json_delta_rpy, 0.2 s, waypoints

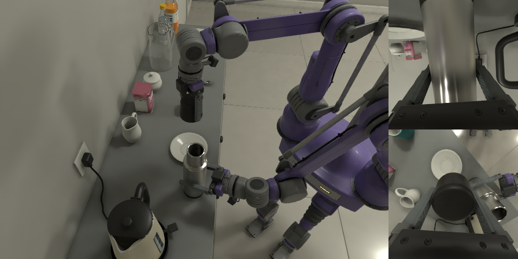R 372 -351 278, -1 0 -100, 10 99 0, 72. L 456 -252 104, 41 -87 -27, 91 42 0, 73. Camera 755 127 936, -40 -48 -78, -78 62 2

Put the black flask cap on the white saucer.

{"right": {"position": {"x": -6.4, "y": -9.7, "z": -25.3}, "rotation": {"roll": -0.1, "pitch": 0.1, "yaw": 0.0}, "grip": 0.78}, "left": {"position": {"x": -0.7, "y": 0.0, "z": 0.3}, "rotation": {"roll": -0.6, "pitch": -0.2, "yaw": 0.0}, "grip": 0.80}}
